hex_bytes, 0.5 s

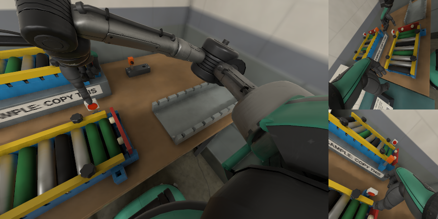R -202 241 261, -2 100 1, -49 -2 87, 56, tips 15 -1 125, 15 98 126, 6 43 74, -10 40 66, -21 39 60. L -459 182 -79, 0 100 0, -23 0 -97, 24, tips 15 -27 124, 21 -66 125, 4 -66 125, -13 -67 122, -28 -69 110. Base. Head -32 42. Camera 1247, 7 77 64, 100 -9 0

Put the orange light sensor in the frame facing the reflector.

4F193F7907E68DDA29B1580188F80080171E7FF800800800800800800800800800800800800800800800BFC800800800800800800800800800800800800800800800800800800800800
